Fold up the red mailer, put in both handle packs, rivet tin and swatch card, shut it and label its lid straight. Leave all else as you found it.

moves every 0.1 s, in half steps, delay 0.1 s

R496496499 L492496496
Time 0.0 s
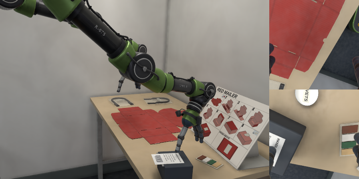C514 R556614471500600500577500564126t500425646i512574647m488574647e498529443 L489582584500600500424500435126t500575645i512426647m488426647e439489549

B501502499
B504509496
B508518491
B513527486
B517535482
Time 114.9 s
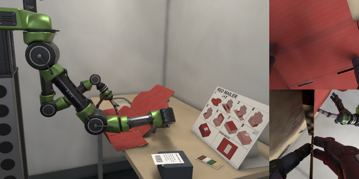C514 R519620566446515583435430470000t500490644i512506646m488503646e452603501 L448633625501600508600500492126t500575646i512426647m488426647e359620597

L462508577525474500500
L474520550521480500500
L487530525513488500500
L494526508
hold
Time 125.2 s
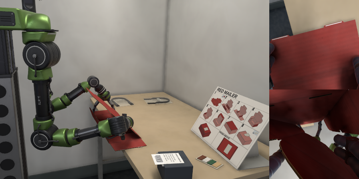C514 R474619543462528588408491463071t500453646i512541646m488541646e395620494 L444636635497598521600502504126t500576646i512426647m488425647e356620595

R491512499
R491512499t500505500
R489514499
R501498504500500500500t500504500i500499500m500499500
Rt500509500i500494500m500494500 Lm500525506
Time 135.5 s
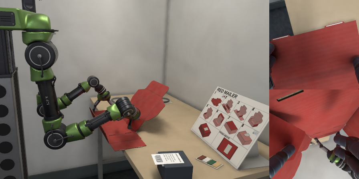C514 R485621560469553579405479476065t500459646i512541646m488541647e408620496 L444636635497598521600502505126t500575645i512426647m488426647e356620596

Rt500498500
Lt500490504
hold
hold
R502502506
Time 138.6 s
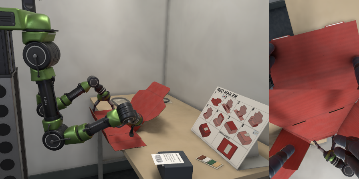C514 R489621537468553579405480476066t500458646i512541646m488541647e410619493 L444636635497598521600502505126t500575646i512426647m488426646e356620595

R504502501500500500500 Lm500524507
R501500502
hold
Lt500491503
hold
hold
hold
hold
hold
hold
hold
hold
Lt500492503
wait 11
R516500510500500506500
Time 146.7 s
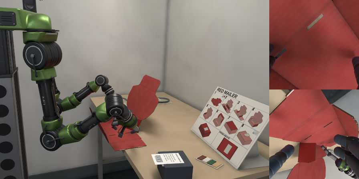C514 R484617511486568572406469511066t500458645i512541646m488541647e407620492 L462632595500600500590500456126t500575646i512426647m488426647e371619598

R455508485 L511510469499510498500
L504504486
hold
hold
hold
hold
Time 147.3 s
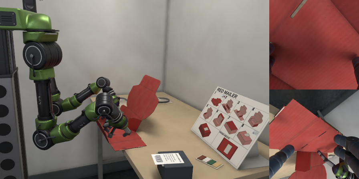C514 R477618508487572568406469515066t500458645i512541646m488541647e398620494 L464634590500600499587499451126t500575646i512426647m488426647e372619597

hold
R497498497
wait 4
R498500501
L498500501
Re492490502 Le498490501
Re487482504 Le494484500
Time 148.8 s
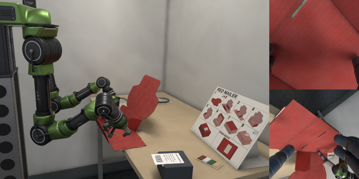C514 R476618508488572568406469515066t500458645i512541646m488541647e394613495 L464634590500600499587500451126t500575646i512426647m488426647e369613597

Re475450508 Le481454500
Re477446507 Le483450499
Re477444507 Le483448499
Re479444507 Le483446499
Re481444506 Le485446500
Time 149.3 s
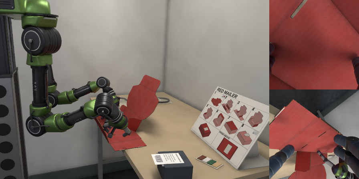C514 R476618508488572568406469515066t500458645i512541646m488541647e389602497 L464634590500600499587500451126t500575646i512426647m488426647e366603597

Re483444506 Le487446500
Re483444506 Le489446499
Re485444505 Le489446499
Re487444504 Le491446499
Re489444504 Le494446500
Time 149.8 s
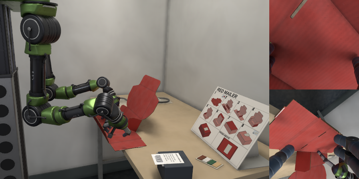C514 R476619508488572568406469515066t500458645i512541646m488541647e387593498 L464634590500600499587500451126t500575646i512426647m488426647e364594597

Re490444503 Le494446500
Re492444502 Le496446499
Re494450502 Le498452501
Re496458501 Le500460500
R497498499e496468501 Le500468500
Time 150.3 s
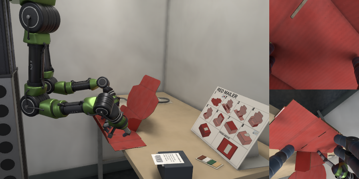C514 R476619508488572568406469515066t500458645i512541646m488541647e385580498 L464634590500600499587500451126t500575646i512426647m488426647e362581597

Re498474501 Le500474500
L497496499
hold
hold
hold
L501498502
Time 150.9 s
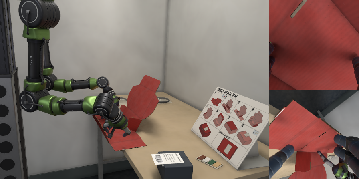C514 R476619508488572568406469515066t500458645i512541646m488541647e384577499 L464634590500600499587499451126t500575646i512426647m488426647e362578597

L503498503 B498500500
L508498504 B496500500
L512498505 B493500500
L517498507 B490500500
L524498509 B488500500
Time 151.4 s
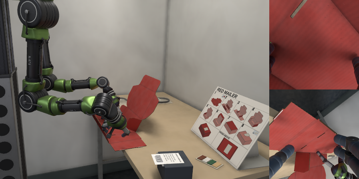C514 R474619507488572568406469515066t500458645i512541646m488541647e382577498 L464634590500600499587499451126t500575646i512426647m488426647e361578596

L527498512 B486500500
R498498501 L531498513 B485500500
L534498514 B485500500
L534498514 B485500500
L536498514 B485500500
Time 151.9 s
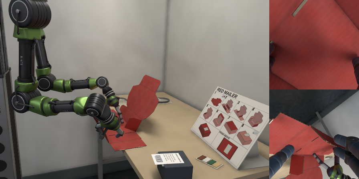C514 R467618504488572568406470515066t500458645i512541646m488541647e375577495 L463634590500600499587499451126t500575646i512426647m488426647e361577594

L533498512 B485500500
L529498512 B487500500
L525498511 B489500500
L520498508 B491500500
L515500508 B493500500
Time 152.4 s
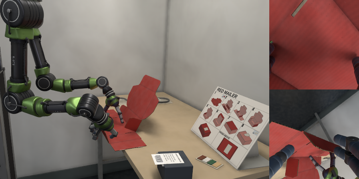C514 R461618502488572568406470515066t500458645i512541646m488541647e369577493 L463634590500600499587499451126t500575646i512426647m488426647e362577592

L509500503
L505498503
hold
hold
hold
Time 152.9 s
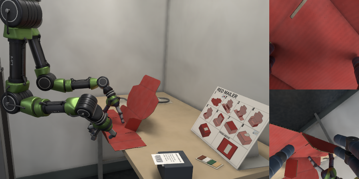C514 R460619502488572568406469515066t500458645i512541646m488541647e368577492 L464634590500600499587499451126t500575646i512426647m488426647e362576592

L496498499
hold
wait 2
L498500501
L498510501
L498524501
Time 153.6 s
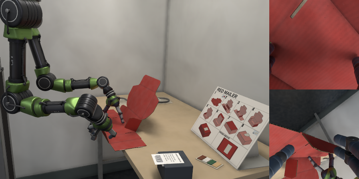C514 R460618502488572568406469515066t500458645i512541646m488541647e368577492 L464634590500600499587499451126t500575646i512426647m488426647e362576592

L497530499
L500526500
L497524499
Lm500503501
Lt500501499
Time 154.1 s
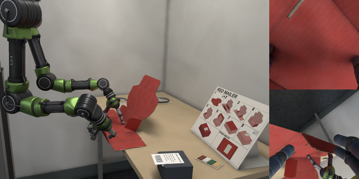C514 R460618501488572568406470515066t500458645i512541646m488541647e368577492 L464637590501600500587499451126t500574646i512424646m488423646e363576592

L494522502i500503502m500504502
Li500504502m500505502
L494522502
Lt500502500i500505502m500506502
Li500505502
Li500506502m500507503
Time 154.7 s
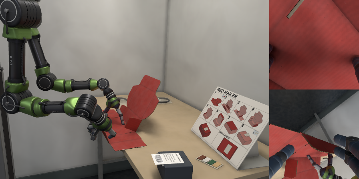C514 R460618501488572568406470515066t500458645i512541646m488541647e368577492 L464637590500600500587500451126t500575645i512424646m488424645e363576592

hold
Lm500507503
Li500506503
hold
Lt500501499m500508503
Li500507503
L499522504 B498499500
L505522509 B495498500
L510522511i500508503m500509504 B492497500
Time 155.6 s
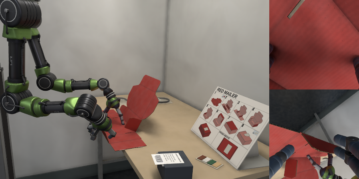C514 R459618501488572568406470515066t500458645i512541646m488541647e368577492 L464637590500600500587500451126t500575645i512425646m488425646e363576592

L513522515 B490497500
L516522518 B488496500
L519522521m500509503 B487495500
L520522523t500500501m500509503 B486494500
L522522522i500508503 B486494500
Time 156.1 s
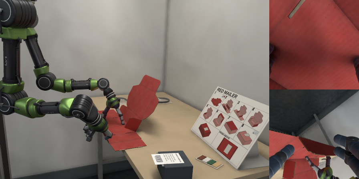C514 R455618498488572568406470515066t500458645i512541646m488541647e363577488 L464637590500600501587501451126t500576645i512425647m488425647e363575590

L522522522t500499501m500509503 B486495500
L521524520 B486495500
L519524519i500508502 B487495500
L516524516t500498500m500509503 B490496500
L512524511 B492497500
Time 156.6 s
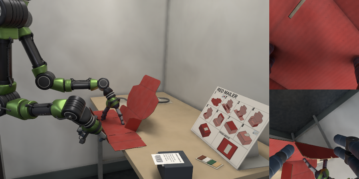C514 R449618492488572568406470515066t500458645i512541646m488541647e357577483 L464636590500600501587500451126t500577645i512426647m488426647e364573586

L509524510m500509503 B494498500
hold
L499522503t500498501i500508503
hold
Lt500497502m500511504
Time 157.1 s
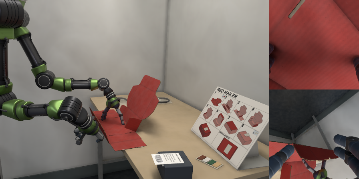C514 R447618491488572568406470515066t500458645i512541646m488541647e356577482 L464637590500600500587501451126t500576645i512426646m488425646e365572585

L496524501i500508504
hold
Li500509504
Lt500497501
hold
Lm500512504
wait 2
R495502518498500501500t500492500i500508500m500508500 Li500510503
R491506537t500484500i500517500m500517500
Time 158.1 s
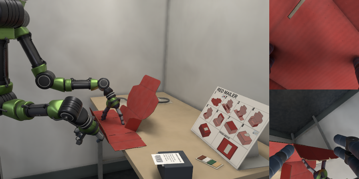C514 R447618491488572568406470515066t500458645i512541646m488541647e356577482 L464637590500600500587500451126t500575645i512425647m488425646e365572585

R482510561496500499500t500477500i500523500m500524500
R478512576493500498500t500477501i500522501m500522501
R475514586491500499500t500485501m500514500
R474516590491500499500t500490499i500511499m500510499 Lt500496502m500513504
R472518591t500495499
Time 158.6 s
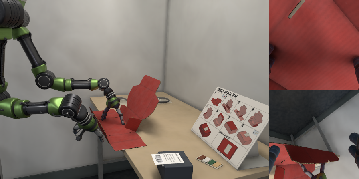C514 R444620502488575566406471516122t500430646i512568647m488569648e349575480 L464637590500600500587500451126t500576645i512426646m488426646e365572585

R474520588496500499500
R480518574
R487516557
R494510533 Lt500495502
R497506518
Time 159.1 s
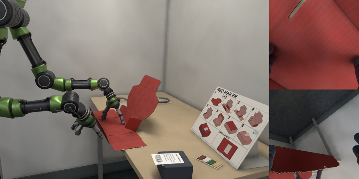C514 R439624518488577563406472517126t500425645i512574646m488573647e344574473 L464637590500600500587500451126t500576645i512426646m488426646e365572585

hold
Lt500495502i500510504m500513505
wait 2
Lt500495502i500511504
hold
R505502503
R508502504
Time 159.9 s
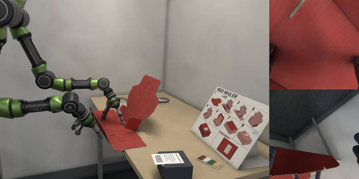C514 R438624520488577563406472517126t500425645i512574646m488573647e344574472 L464636590500600500587500451126t500575645i512426647m488425647e365572585

Lm500514504
hold
hold
hold
R510498505 Li500511503
R520494510 Lt500494502
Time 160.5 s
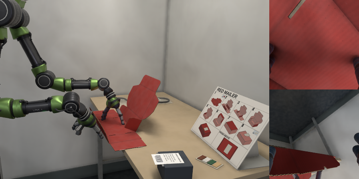C514 R439624521488577563406472517126t500425645i512574646m488573647e345574472 L464636590500600500587500451126t500575645i512426647m488426646e365572585

R535490516499498498500
R545490521501496497500
R551492528500492494500
R552494532498488492500 Lt500494503i500511504
R550496537497484490500
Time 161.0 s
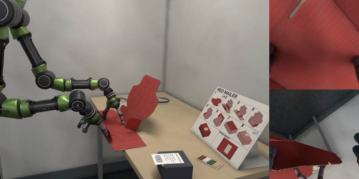C514 R447623525488577563404474514126t500425645i512574646m488573647e353576473 L464637590500600500587501451126t500576645i512426646m488426646e365572585

R544496540494482489500
R535498543494480487500t500499500
R527498544492480488500
R514498544492478488500
R503496543492478488500
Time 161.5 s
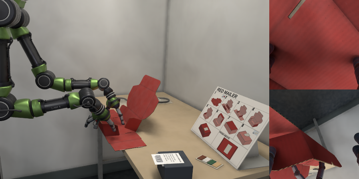C514 R454622532486580558402481503126t500425646i512574646m488573647e362578474 L464636590500600500587500451126t500575646i512426646m488426646e365572585

R491498538494478487500 L496524501
R483498537494478487500
R475500533494476487500 Lt500493502m500515505
R469500533494476487500
R463504529494476489500 Li500512504
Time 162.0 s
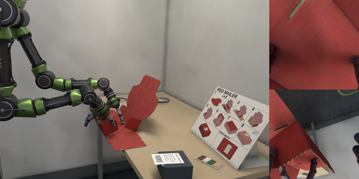C514 R451622539485585551401490487126t500424645i512574646m488573647e364578474 L464636590500600500587500451126t500575645i512426646m488426646e364572585

R458506526496478489500
R460508519498484492500 Lt500494503
R469508514500490494500
R480506509
hold
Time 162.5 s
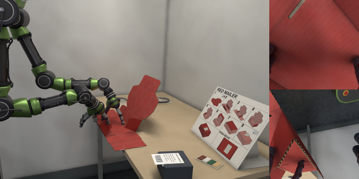C514 R443623543485587547403496476126t500424645i512574646m488573647e360577471 L464636590500600500587500451126t500575645i512426646m488426647e365572585

hold
Rt500501501
Li500512505
Rt500502501
R503502503t500501500i500491500m500492500
R508502506500498500500i500487500m500488500 L496524501i500512504
R513502508i500488500m500489500
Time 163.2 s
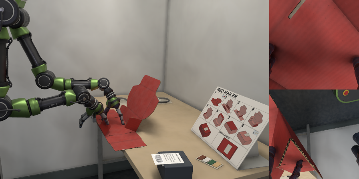C514 R443623544485587548403497475126t500425646i512569647m488569647e359577470 L464636590500600500587500451126t500575646i512426647m488426647e365572585

R519502513500496500500i500489500m500489500 Lt500493502
R521502514i500488500m500489500
R522504516i500488500m500489500 Li500512503
R522502516500498500500i500488500m500489500
R522502516500496500500i500488500m500489500
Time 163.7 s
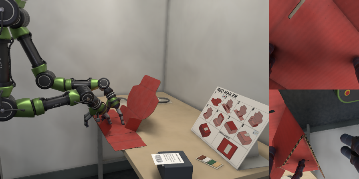C514 R446623546484587547404497473109t500425645i512550647m488551647e363578473 L464636590499600500587501451126t500575645i512426647m488426647e365572585

R522502516i500488500m500489500
R524502515500496500500i500488500m500489500
R524502515i500488500m500488500 Lt500494503
R523502514i500488500m500488500
R521502512500498500500i500488500m500488500 Li500511504
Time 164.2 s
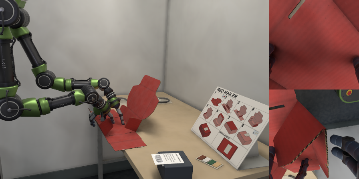C514 R451623549483587547404497471090t500425645i512531647m488533647e369578476 L464636590499600500587501451126t500575645i512426647m488426647e365572585

R516504510i500488500m500487500 Lt500493503
R513502508500498500500t500501500m500499499 Lm500514504
Rt500508503i500499499m500498499
Rt500515505i500497498m500495498
Rt500518505i500493496m500490497
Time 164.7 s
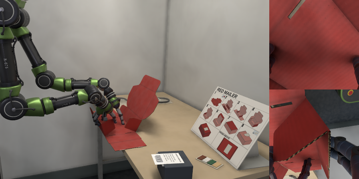C514 R453624550482587547405497470080t500428647i512523647m488528647e371578477 L464636590500600500587500451126t500575646i512426647m488426647e365572585

Rt500513504i500491497m500489497
Rt500509501i500489497m500488497
hold
Rt500504499m500494499
Rt500504499i500495499m500496500
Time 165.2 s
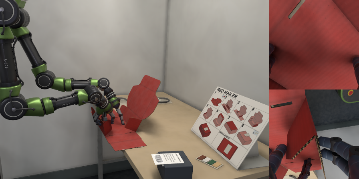C514 R453624550482587547405497470054t500444650i512513644m488516644e371578477 L464636590500600500587500451126t500575646i512426647m488426647e365572585

Rt500504499
Rt500504499i500495500m500496500 Li500510503
Rt500504498i500494499m500495499
Rt500504498i500494499m500495499 Lt500494502
Rt500505499i500493499m500494500
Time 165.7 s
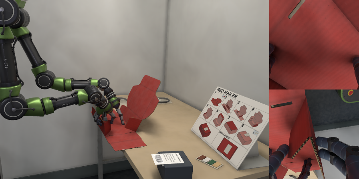C514 R453624550482587547405497470045t500449648i512509644m488512644e371578477 L464636590500600500587500451126t500575646i512426646m488426647e365572585

Rt500506499i500492499m500493500 Li500510504
Rt500507499i500491499m500493500
Rt500508498i500491498m500493499
Rt500509498i500490498m500492499
Rt500510498i500488498m500491499
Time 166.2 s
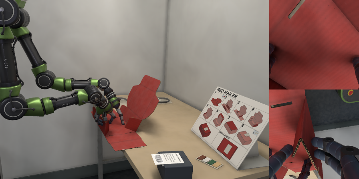C514 R453624550482587547405497470029t500458646i512503644m488505645e371578477 L464636590500600500587500451126t500575645i512426647m488426647e365572585

Rt500510498i500487497m500489498 Lm500513504
Rt500510498i500487496m500489497
Rt500511498i500488495m500489497
Rt500511498 Li500509503
hold
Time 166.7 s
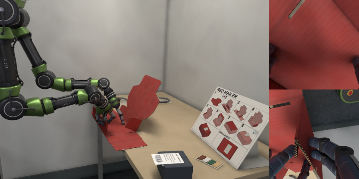C514 R453624550482587547405497470020t500463644i512499646m488500646e371578477 L464636590500600501587501451126t500575645i512426647m488427647e365572585

hold
Rt500509499i500491496
Rt500507499i500492497m500494497
Rt500506499i500493497m500495498 Lm500512505
Rt500505499i500496498 Lt500495503
Rt500504499m500496498 Lm500512504
Rt500503500i500495498
Rm500497499
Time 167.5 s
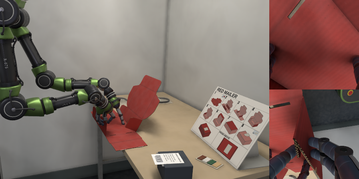C514 R453624550482587547405497470016t500466644i512498646m488500646e371578477 L464636590500600500587500452126t500575646i512427647m488427647e365572585

Rt500502500i500495498 Li500508502
Lm500511504
Li500507502
Lt500495501m500511503
hold
Lt500495501m500511503
hold
Li500506503m500510504
R502502499t500501500i500498499m500498499
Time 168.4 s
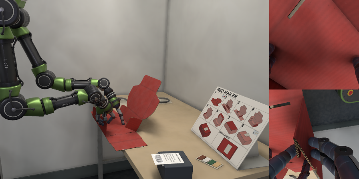C514 R453624550482587547405497470016t500466644i512498646m488500647e371578477 L464636590500600501587500452126t500575645i512427647m488426647e365572585

R501502491t500501500i500499500m500499500
R500502481t500498500i500501500m500502500
R498500469t500497500i500503500m500503500 Lt500496502
R500498462500502500500t500495500i500504500m500504500 Lm500511503
R502498460501504502500t500492501i500513500m500512500
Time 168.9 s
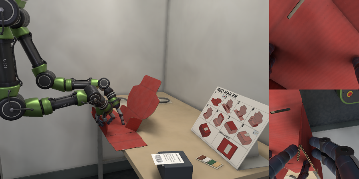C514 R453624547482587547405497470021t500463644i512501646m488503647e370578477 L465636590500600500587501452126t500574645i512426647m488426647e365572585

R506500458501510504500t500482500i500526500m500527498 Li500506502
R505502456502514506500t500472500i500533501m500547496
R507500456502516506500t500472499i500536501m500536500 Lt500496502
R507498458502516508500t500478500i500538500m500534500
R510498459505518509500i500533499m500525500
